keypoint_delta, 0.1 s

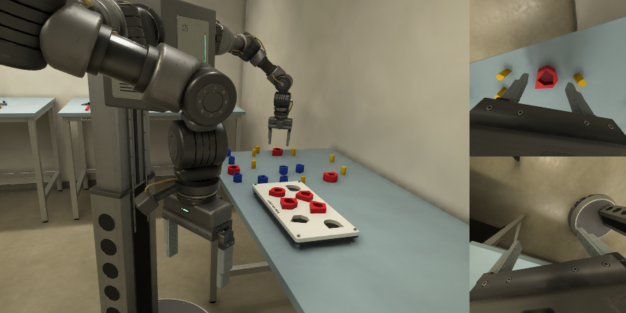R -49 350 494, 0 100 0, -77 0 64, 110. L 233 446 1620, 0 100 0, 98 0 -22, 74. Base. Camera 1357, 1 31 95, 100 -4 0

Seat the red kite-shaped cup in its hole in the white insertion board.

R500500500 L500502500500500500500500499 B500500500
